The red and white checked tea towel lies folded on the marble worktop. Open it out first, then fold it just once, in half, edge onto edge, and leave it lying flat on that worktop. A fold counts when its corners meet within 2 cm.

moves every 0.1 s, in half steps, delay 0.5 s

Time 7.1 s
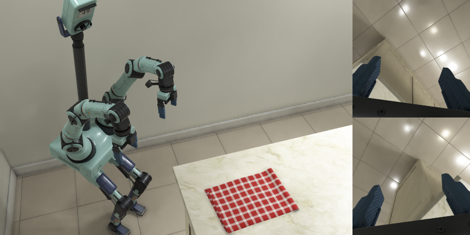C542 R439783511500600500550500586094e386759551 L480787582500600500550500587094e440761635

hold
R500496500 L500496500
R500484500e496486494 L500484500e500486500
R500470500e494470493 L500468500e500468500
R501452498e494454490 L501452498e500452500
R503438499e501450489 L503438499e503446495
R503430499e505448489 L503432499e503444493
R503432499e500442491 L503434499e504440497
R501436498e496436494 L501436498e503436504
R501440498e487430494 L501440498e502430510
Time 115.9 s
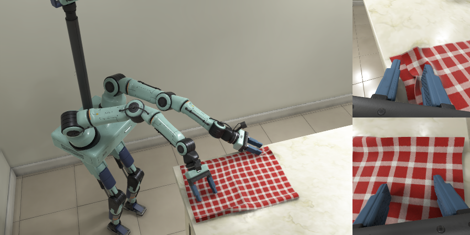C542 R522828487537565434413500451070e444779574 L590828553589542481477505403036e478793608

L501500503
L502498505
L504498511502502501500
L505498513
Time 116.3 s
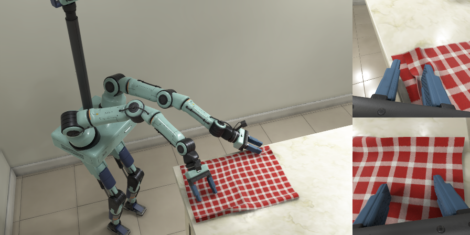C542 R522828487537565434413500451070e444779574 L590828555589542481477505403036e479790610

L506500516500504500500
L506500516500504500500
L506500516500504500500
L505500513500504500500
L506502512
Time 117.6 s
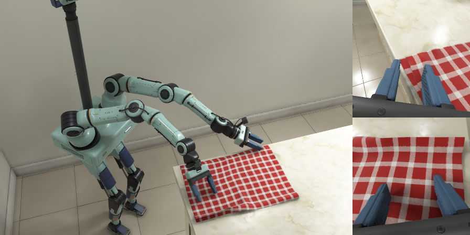C542 R522828487537566434413500451070e444779574 L592827560588542478474505404036e481785615

R498478499500500500500 L496478503502502501510
R501460498496496498500 L488464506500506504500
R504448495492492494500 L476452509500512509512
R507442494488486492500 L463450513498516513500
R511438492485484490500 L456450517499518515512
R515436492483480490500 L452452517499520517500
R515438492484480488500 L455454516499520517500
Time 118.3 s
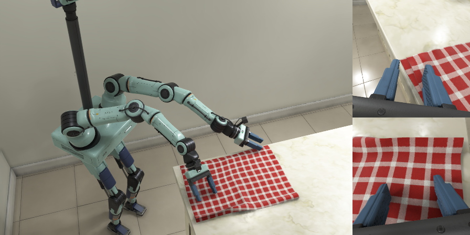C542 R522827487537566434413500451070e444778574 L592827560588542478474505404046e481784615

R512454494 L466466511499516511500
hold
L493494501501504503500
hold
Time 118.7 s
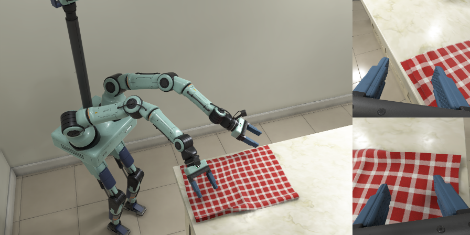C542 R523818486543561433416500446070e443772575 L587819562584547472466503406070e481771622

R500500500
hold
hold
R529510481494488495475
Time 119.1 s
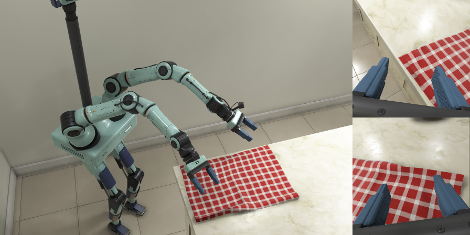C542 R525810485552553433421500439070e441766575 L581812564577552464458500409070e480762631

R558520461488474488460
R580528443484466483467
R586526439483464481470
R583522442483466481500
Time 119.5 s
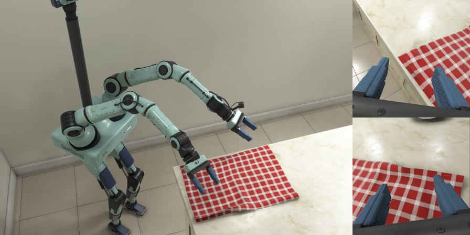C542 R525810485552553433421500439070e441766575 L581812564577553464457500410070e480762631

R573522448484470482500
R549520461489478486500
R527522475
R512522488
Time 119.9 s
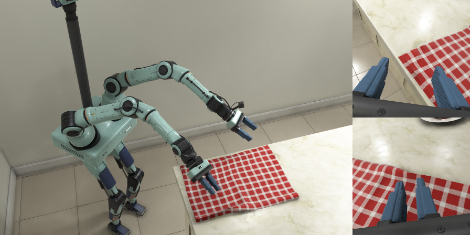C542 R532813480561548437428500431020e441768565 L581812564577553464457500410070e480762631

R508526497
R505530498
R504530497
R503530499
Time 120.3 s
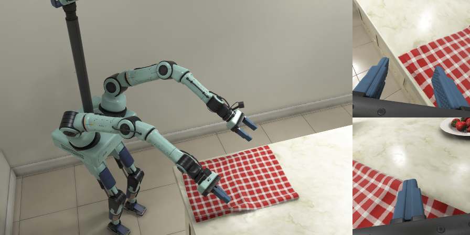C542 R544817472575537445441500419000e439780545 L581812564577553464457500410070e480762631

R503526499
R502518501
hold
hold
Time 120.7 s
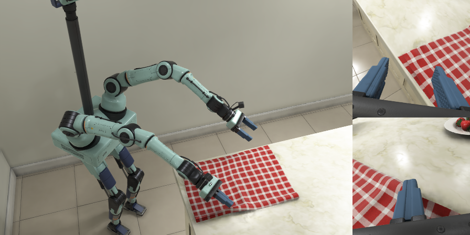C542 R546821470577535446443500418000e439786542 L581812564577553464457500410070e480762631

R500502500
hold
hold
hold
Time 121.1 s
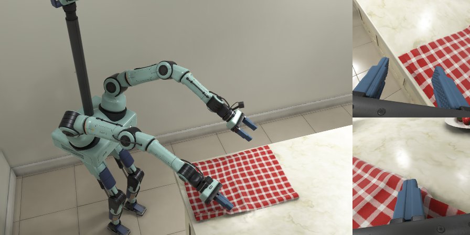C542 R546825470577535446443500418000e439790541 L581812564577553464457500410070e480762631

R496474500
R487452498502502501500
R460448490506512507500
R434468484511520514500
R429496482511522514500
R443514484508518511500
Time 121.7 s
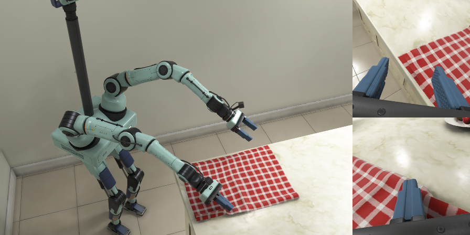C542 R546826470577535446443500418000e439790541 L581812564577553464457500410070e480762631

R468528489
R485532495
R495534497
R498532499
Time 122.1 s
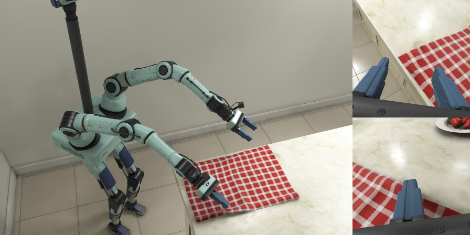C542 R540819469572540443438500422000e439779544 L581812564577553464457500410070e480762631

R500522500
hold
hold
hold
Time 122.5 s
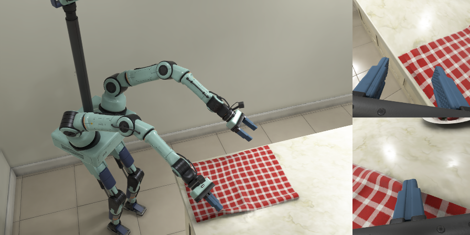C542 R534823467567544440433500426000e439775547 L581812564577553464457500410070e480762631

R496480503
R494458508502500501522
R486442524503504504500
R478440542506508507528
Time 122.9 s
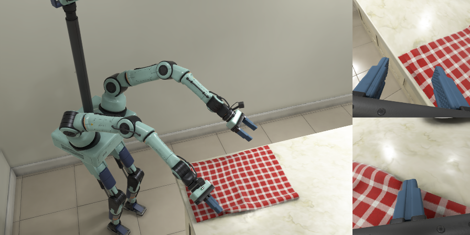C542 R534827467567544440433500426000e439777547 L581812564577553464457500410070e480762631

R470450559507510508500
R466452568507512508523
R462456571509512509500
R464458567509514509500
R473470547
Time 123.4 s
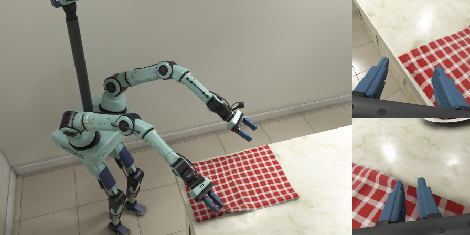C542 R533822468567544440433500426022e439773549 L581812564577553464457500410070e480762631

R485484526
hold
R497498501
hold
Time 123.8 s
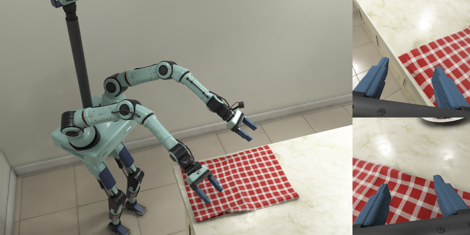C542 R528814479561550438429500430070e439764563 L581812564577553464457500410070e480762631

hold
R526512477495492496472
R553526454493484492460
R574536433488478488460
